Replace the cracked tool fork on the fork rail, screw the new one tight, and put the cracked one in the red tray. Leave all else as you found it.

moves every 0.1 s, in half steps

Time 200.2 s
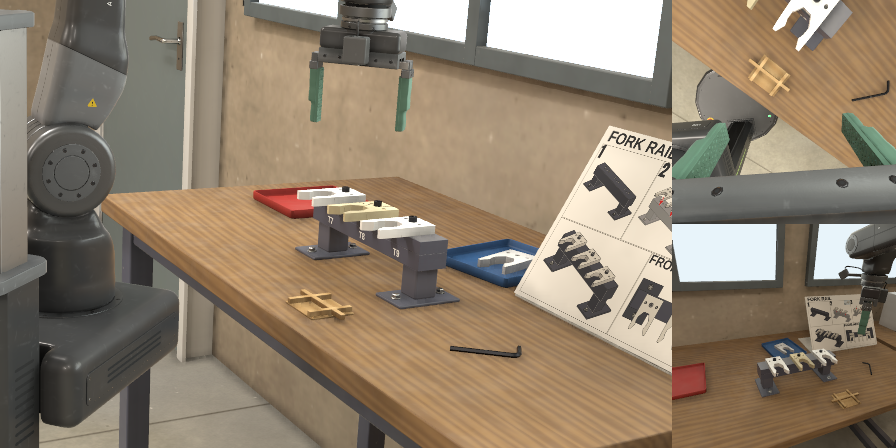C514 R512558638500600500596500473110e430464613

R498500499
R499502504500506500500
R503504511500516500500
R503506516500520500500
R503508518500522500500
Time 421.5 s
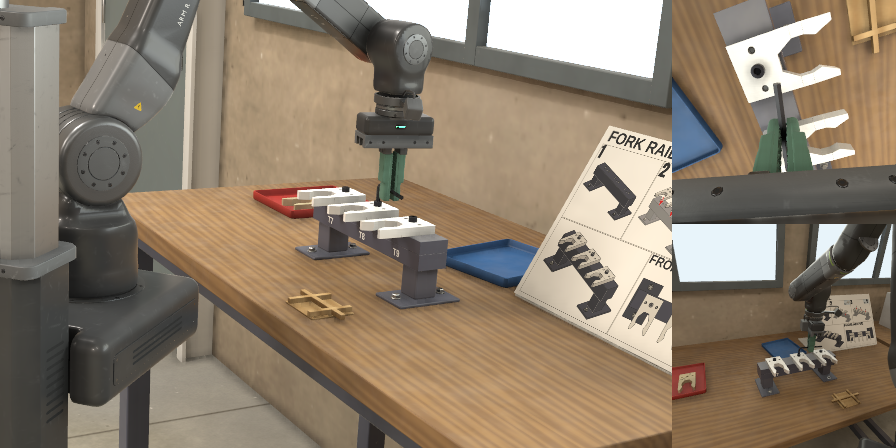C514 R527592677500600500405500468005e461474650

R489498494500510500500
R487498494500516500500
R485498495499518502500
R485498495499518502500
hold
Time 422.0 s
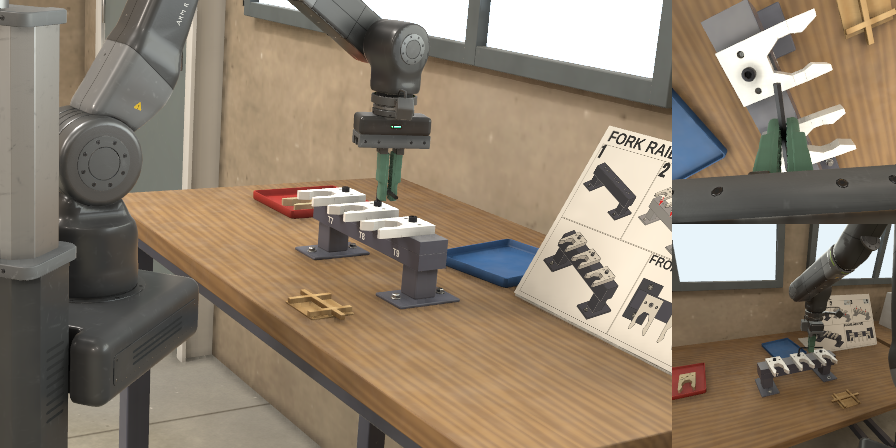C514 R526592677500600500402500479005e460474649

R489498494499506502500
hold
hold
R487498496499510502500
R485498495499516502500
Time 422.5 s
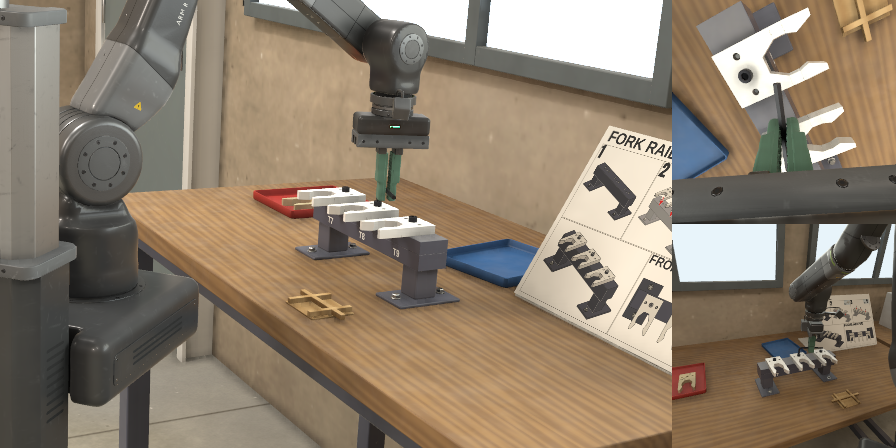C514 R526592677500600500402500481005e460474649

R482498496499518502500
R482498496499518502500
hold
hold
hold
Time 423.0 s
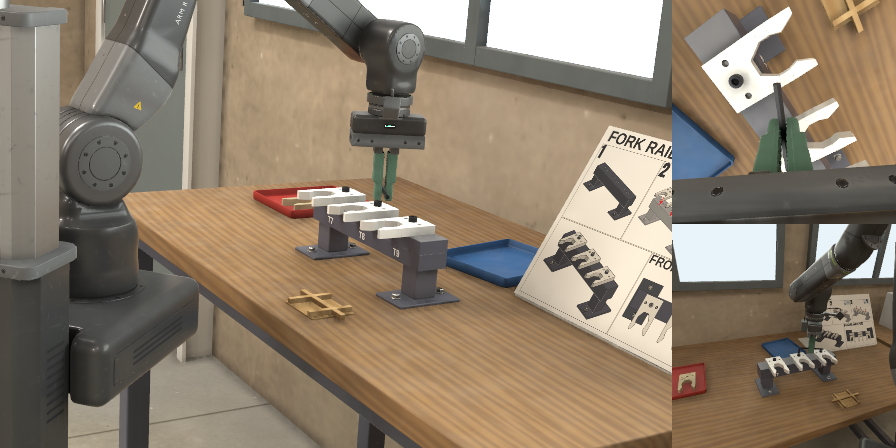C514 R524592677500600500400500492005e459473649

R484498497501510503500
R482498498501518503500
R480498498499520502500
R480500498499518502500
hold
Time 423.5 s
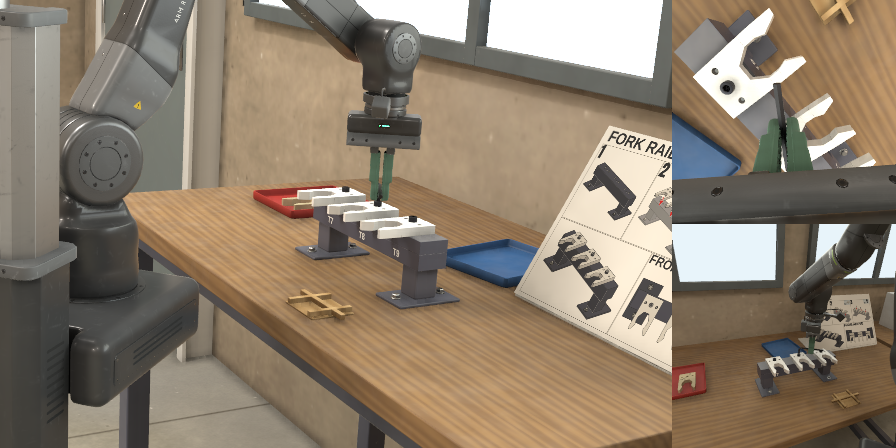C514 R523592677501600500400501503005e458473649

R485500499501506503500
hold
hold
R484500499499510502500
R479500499499516502500
R477498501501518503500
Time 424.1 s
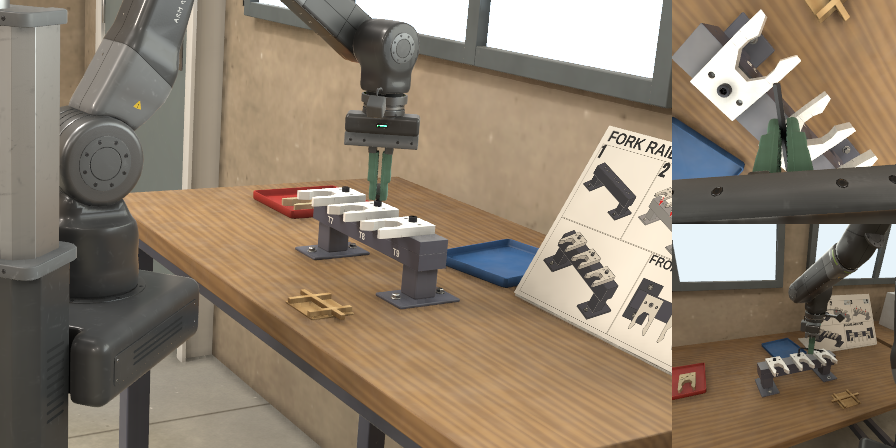C514 R522592677501600500400501510005e458473649

R477498501501518504500
hold
hold
hold
R480498502499512502500
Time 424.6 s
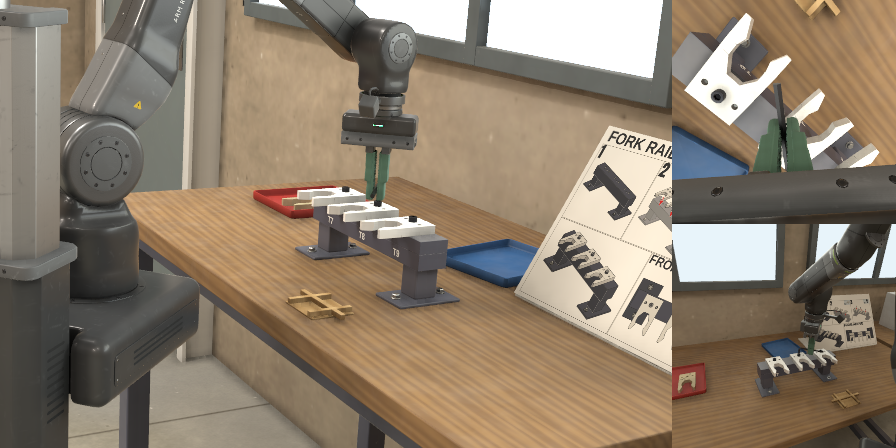C514 R522592677501600500401501517005e457472648

R478498503499520502500
R475498505501522503500
R475498505501522503500
hold
R480498502501506504500
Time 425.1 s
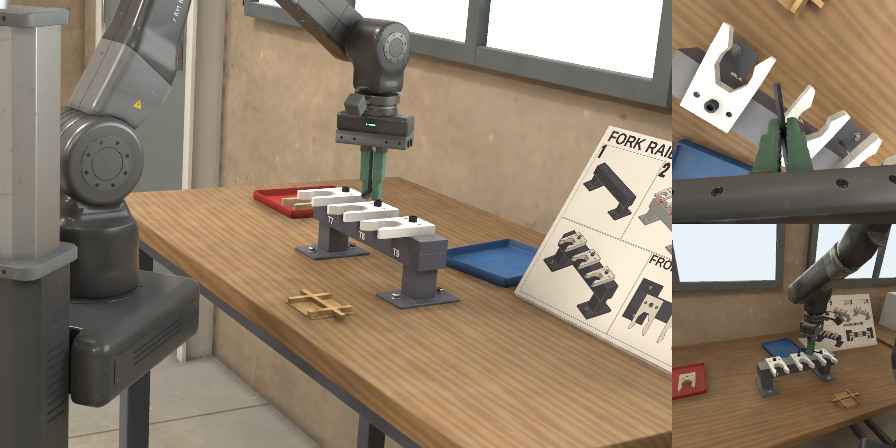C514 R520592677502600500405502531005e456472648

R482498503501504504500
hold
R482498503501504503500
R480498504501512503500
R477498507501518503500
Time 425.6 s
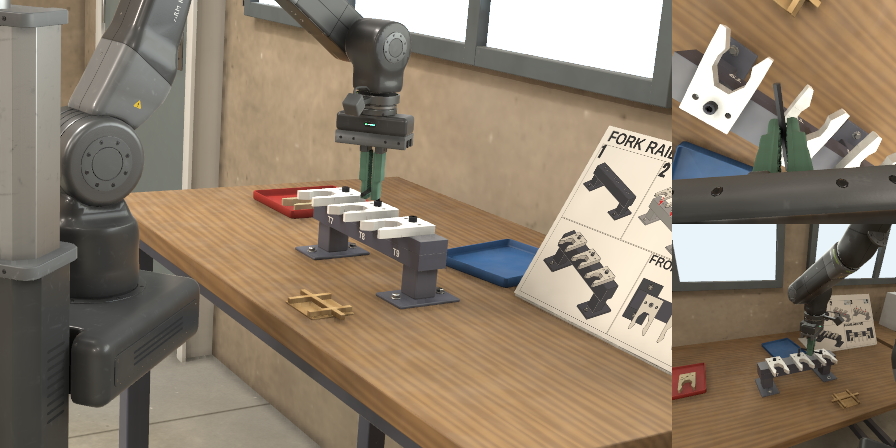C514 R520592677501600500406501535005e456472648

R476498509501522504500
R476500509501522504500
hold
R481500506501508503500
hold
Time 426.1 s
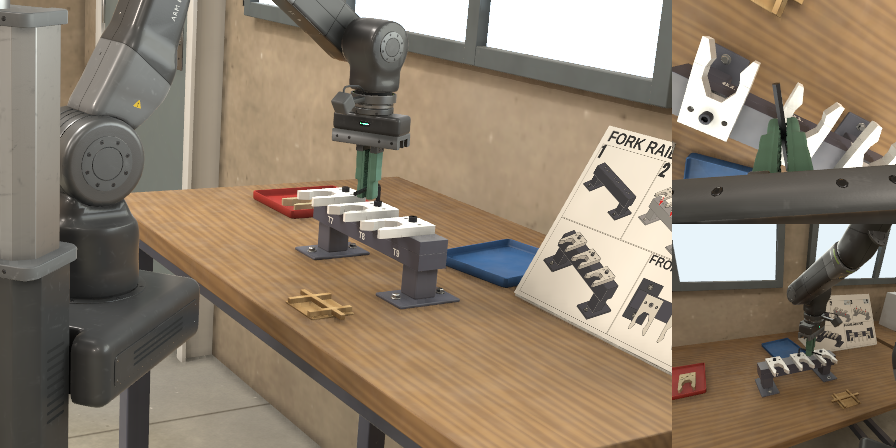C514 R519592678501600500411501546005e455472649

hold
R480500508501510504500
R478500510501520504500
R475500511501524503500
R477500513501522503500
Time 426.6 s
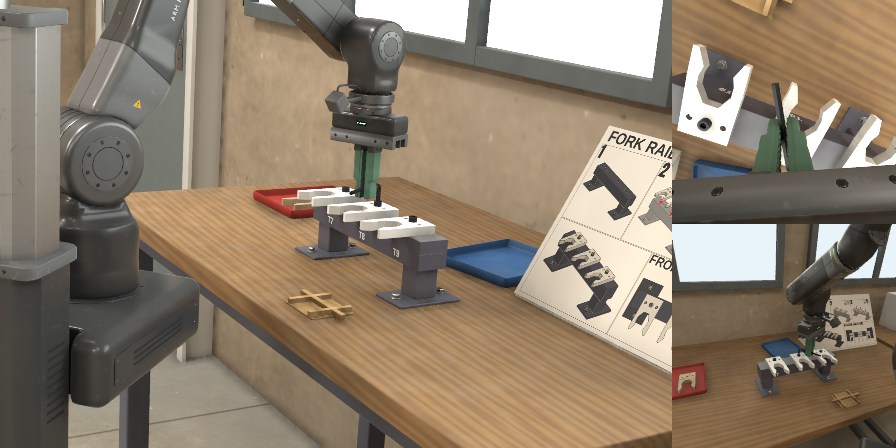C514 R518592678501600500417501555006e454471649

R479500512501516503500
hold
hold
R482500511503506505500
R479500512503510505500
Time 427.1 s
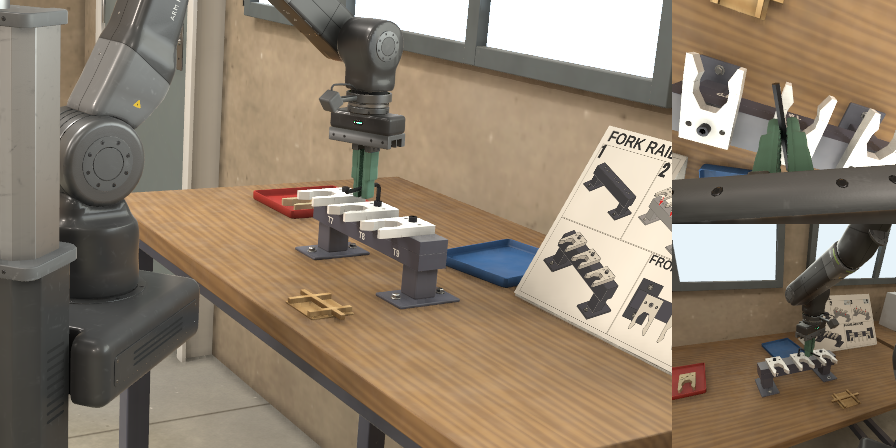C514 R517592679502600499420502560006e454471649

R479500512501510503500
R479500514501510503500
hold
hold
hold
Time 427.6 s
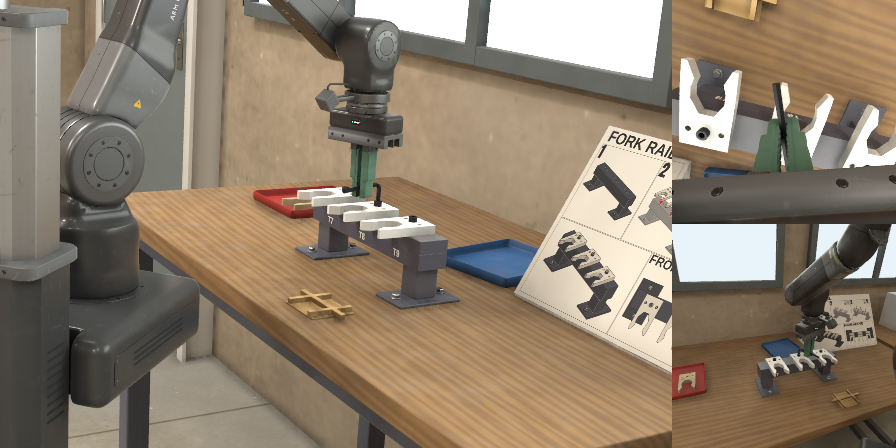C514 R517592679502600499423502564005e454471649

R485500508503500505500
R488498504503498505500
R491498503501496503500
R496498501501494503500
R496498499501494503500
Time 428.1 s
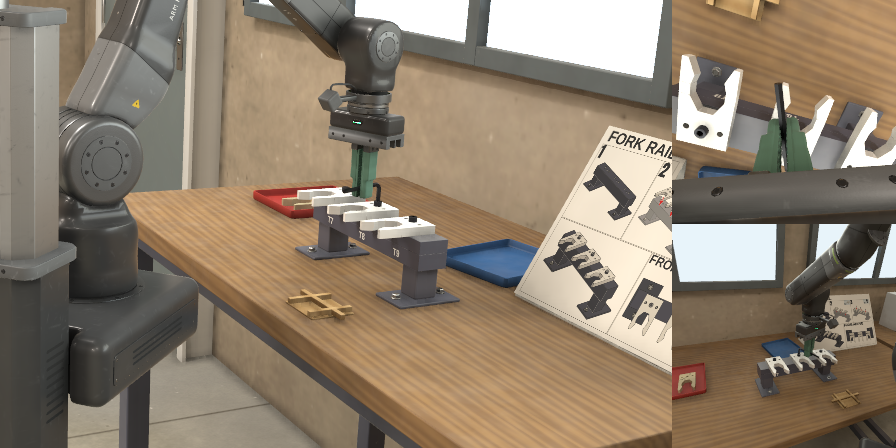C514 R517592679500600500420500561005e454472649

R499498497
R499498497500496500500
hold
hold
R498496499
R498494499
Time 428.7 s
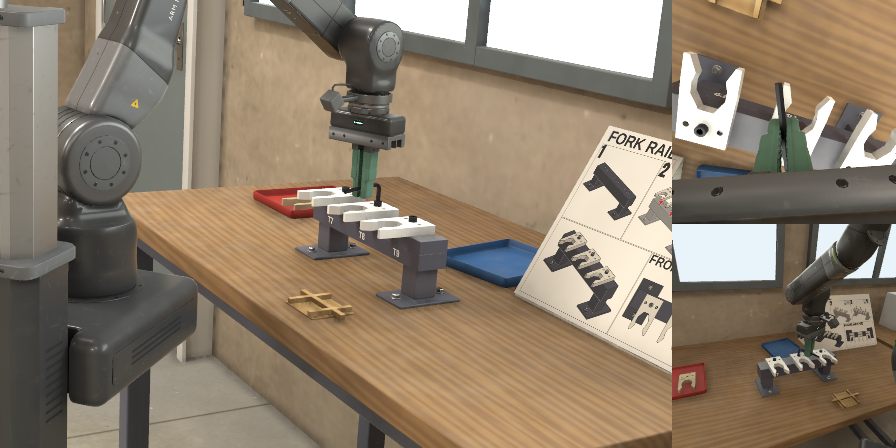C514 R517592679500600500419500559005e455472649

R499490497
R499486497
R499482497
R501480496
R506480494
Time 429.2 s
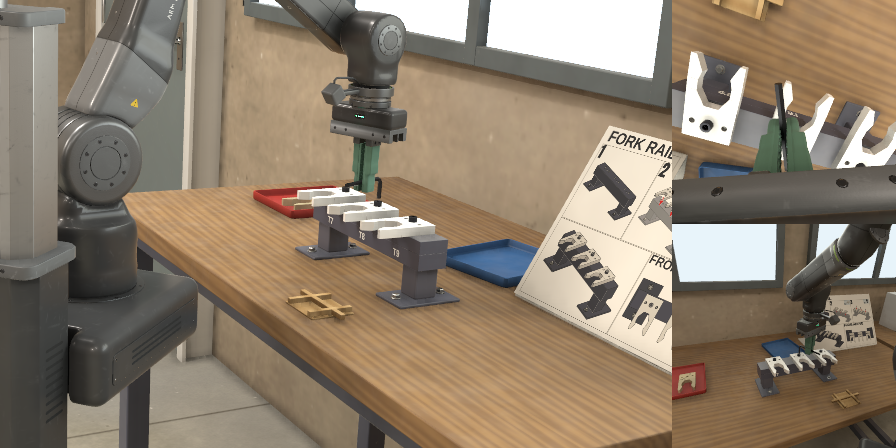C514 R517589678500600500419500559005e454471648

R515482492
R529484488
R539488485
R525494489
hold
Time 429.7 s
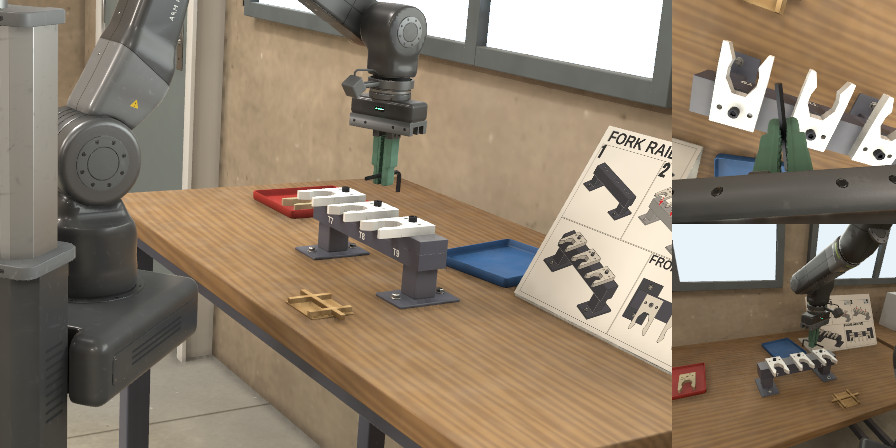C514 R525586676500600500419500559005e457472647

hold
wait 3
R497500501
hold
hold
hold
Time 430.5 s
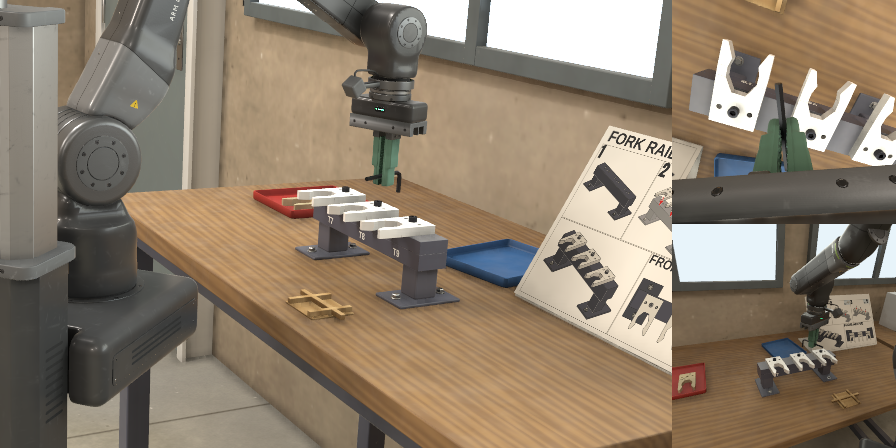C514 R524586676500600500419500559005e457472647

R505498485504506501500
R515496467506510502500
R526498447510516503500
R532500435514522502500
R536500428514524502500
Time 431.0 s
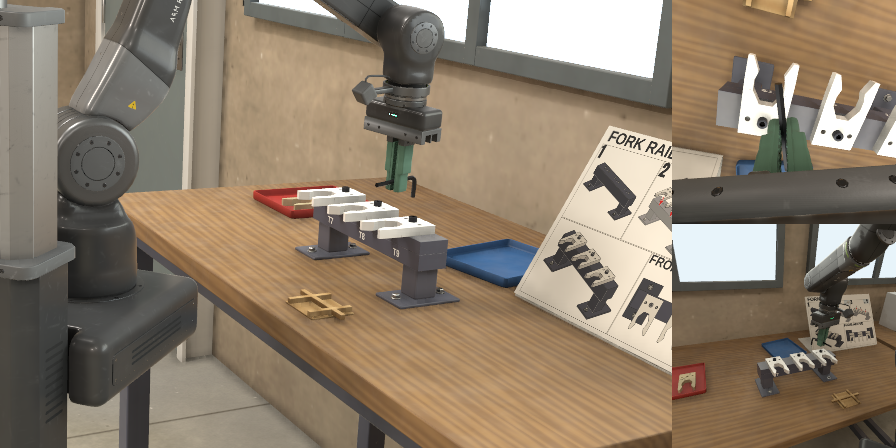C514 R529586668498600506425495566005e460472642

R537496426512524502500
R536496428511524504500
R536496428514524502500
R537498426514524502500
R536498423514522502500
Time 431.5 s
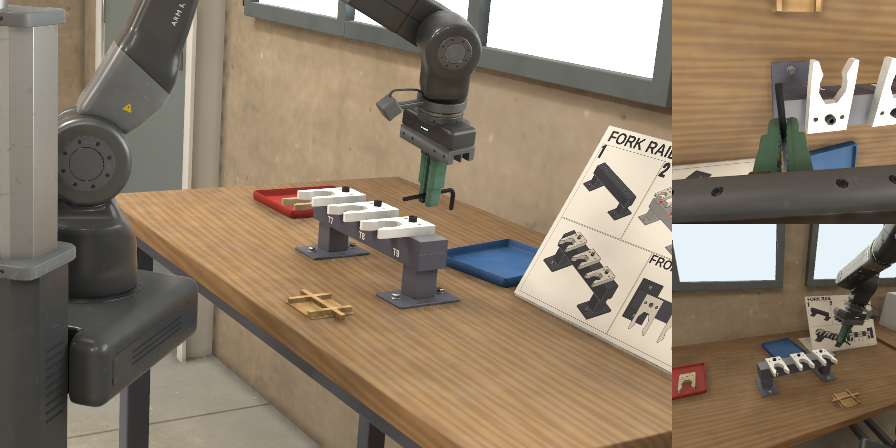C514 R540586648499598520443483580005e467473632

R533508425513522504500
R533522425513524504500
R534534427512522502500
R531540430512520502500
R528546433512520502500
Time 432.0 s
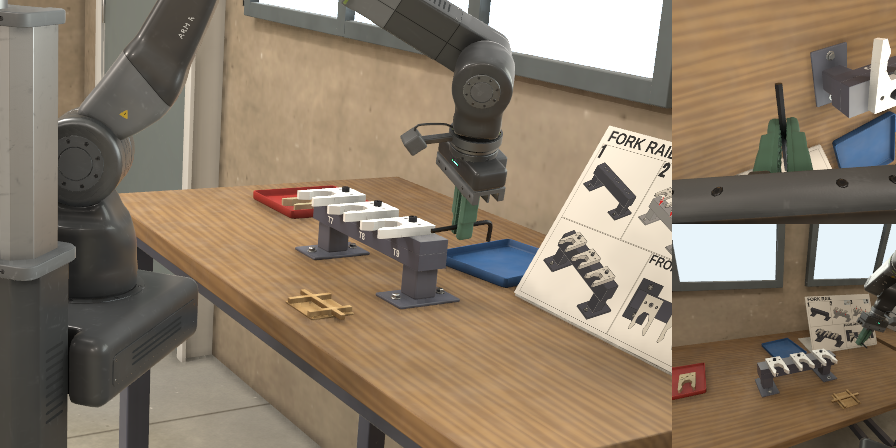C514 R551592626501594533463469588005e479479621

R525552437510520503500
R523560442510518503500
R523566449508516501500
R520572458508514501500
R516574471506512500500
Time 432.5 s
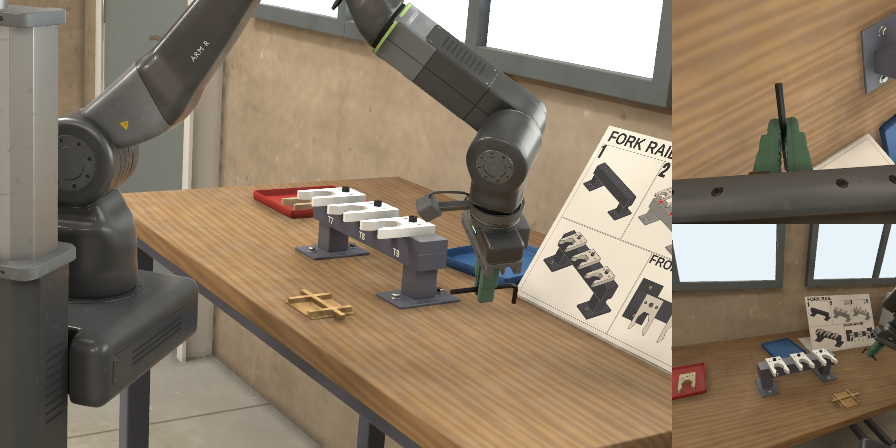C514 R558610610504591542478460589005e493491610

R510564482504508501500
R506548489502504501500
R502528494
R498516499
R497508503
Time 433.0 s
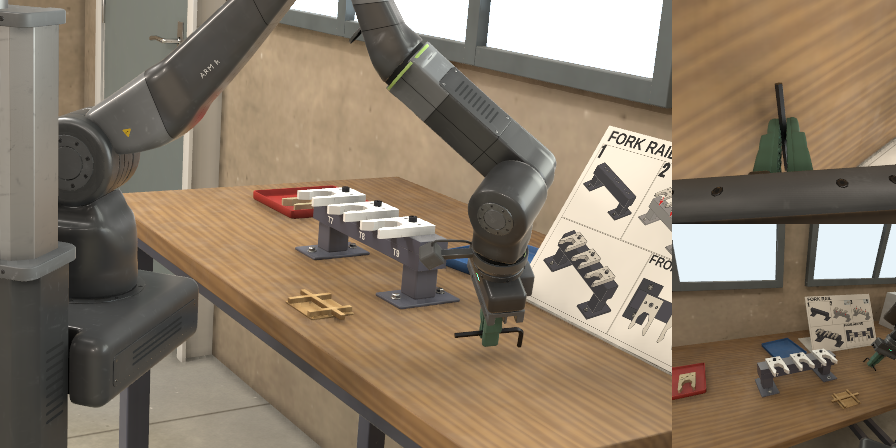C514 R560621607506590543482458589005e500498606

R497504503
hold
R497500501
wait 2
R499498502500500500515
R499498502500500500508
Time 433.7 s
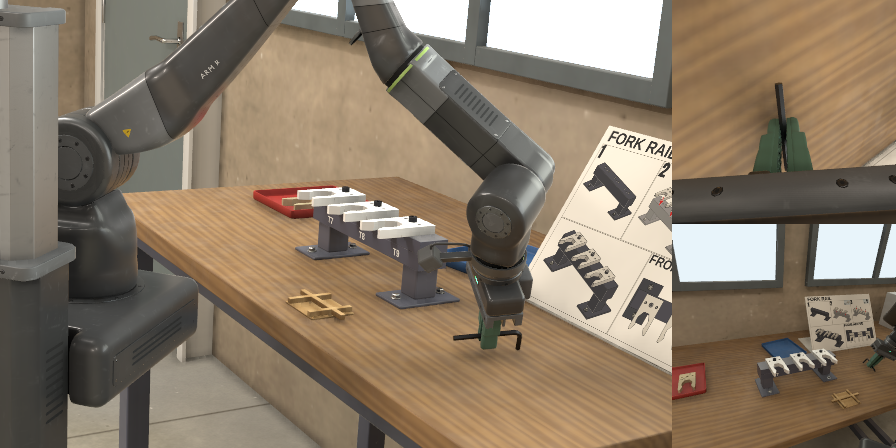C514 R560622608506590543482458589005e501498607

hold
hold
hold
hold
R498500499500500500504
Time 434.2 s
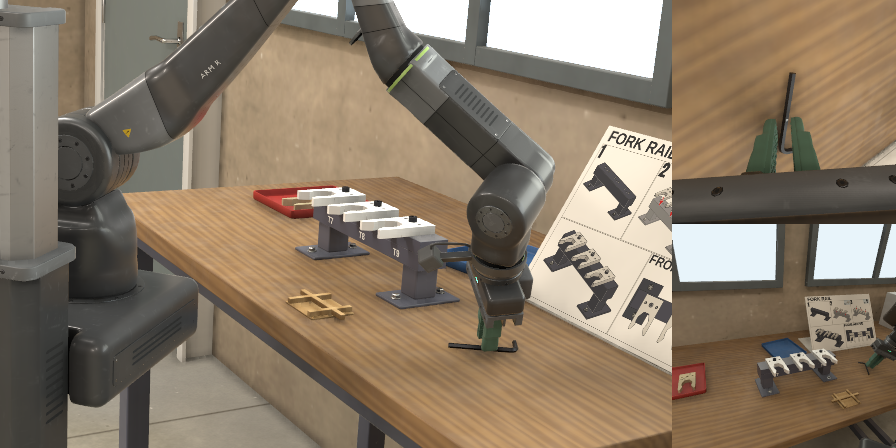C514 R560622608506590543482458589013e501498607

R498498499
hold
hold
hold
hold
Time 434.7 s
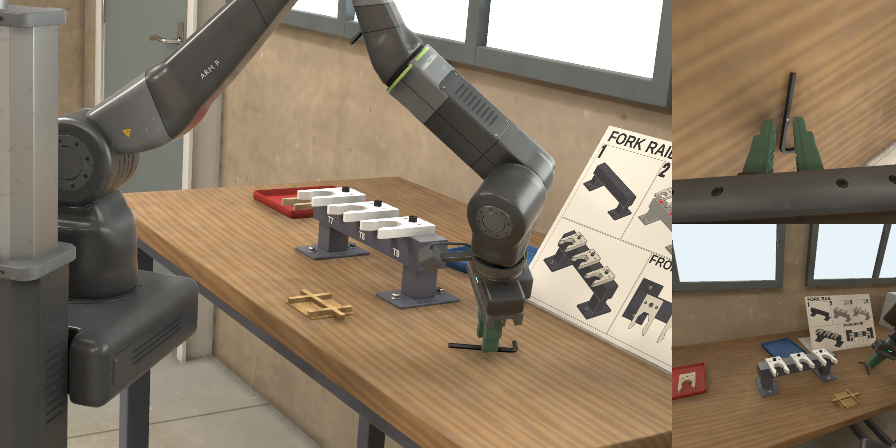C514 R560622607505590543482458589017e501498606

R499498502500500500505
hold
R499496502500500500505
R497496501
R497496501500500500504
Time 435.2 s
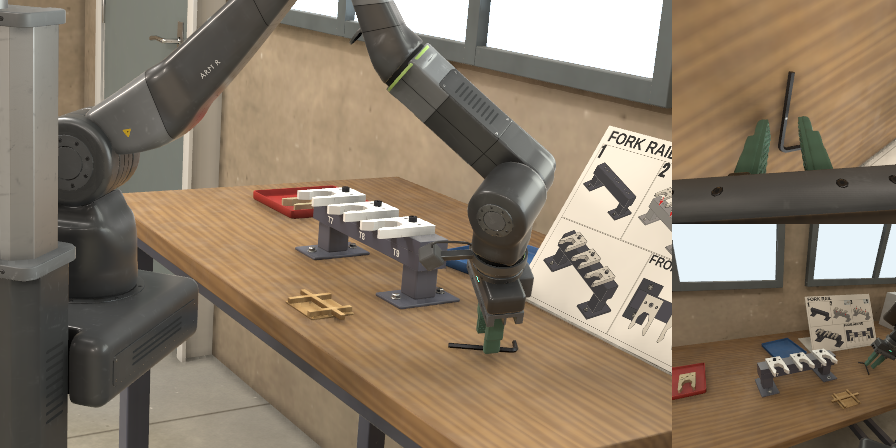C514 R560622608505590544482458589027e500498607

hold
R499496502501500498505
hold
R497496501
hold
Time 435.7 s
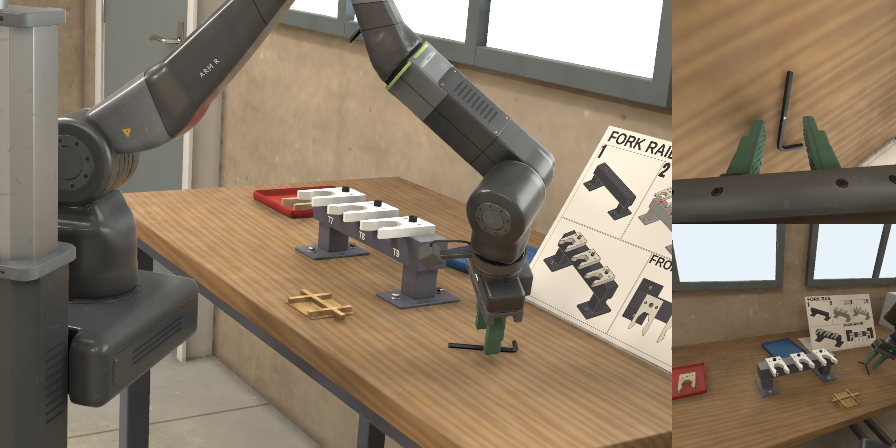C514 R560621608506590544482458589036e500498607

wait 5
R499500502
hold
hold
hold
R497478497
R494458494497500501511
R482448490491500501500
